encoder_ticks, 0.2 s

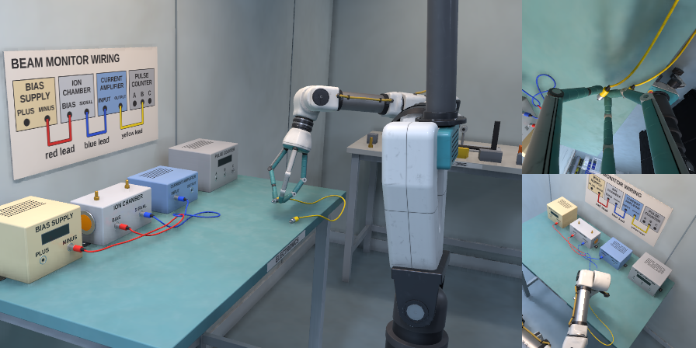R joints 117 91 -106 128 106 -77 -132, 446 -355 56, 10 35 -93, -98 22 -2, 6, tips 0 -20 198, 1 2 198, -6 1 200. Torso joints 281. Base. Camera -110 1046 525, 39 -88 -26, -91 -42 4
3376,3085,838,3502,3251,1168,550,6,0,-20,198,1,2,198,-6,1,200,281,0,0,2048

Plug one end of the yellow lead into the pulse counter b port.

3364,3046,845,3454,3220,1211,672,22,0,-1,193,-22,-13,186,22,-13,185,281,0,0,2048
